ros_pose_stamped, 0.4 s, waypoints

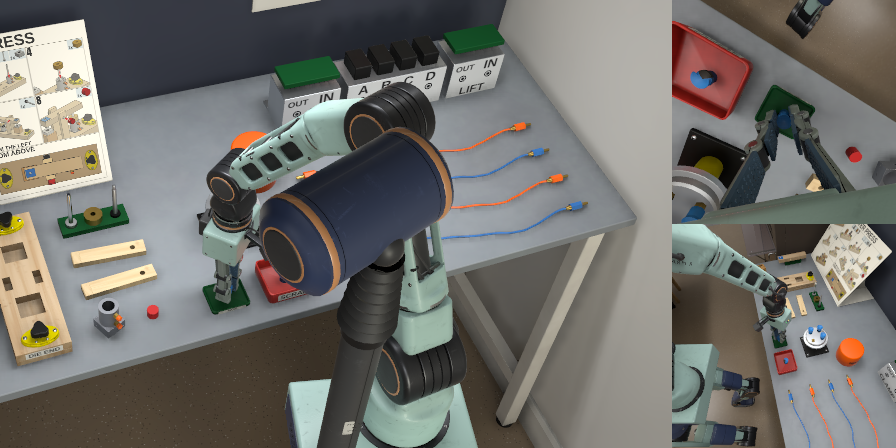R 346 229 882, 0 0 -100, -85 52 0, 18. Base. Camera -798 423 2427, 62 -20 -76, -17 -98 12
pose: {position: {x: 0.3459, y: 0.2289, z: 0.8818}, orientation: {x: 0.489, y: -0.872, z: 0.001, w: 0.000}}
gripper: {position: 0.0175}
base: {forward: 0.0000, left: 0.0000, turn_left: 0.000}

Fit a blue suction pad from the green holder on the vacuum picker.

pose: {position: {x: 0.3459, y: 0.2289, z: 0.8868}, orientation: {x: 0.489, y: -0.872, z: -0.001, w: 0.001}}
gripper: {position: 0.0000}
base: {forward: 0.0003, left: 0.0005, turn_left: 0.000}
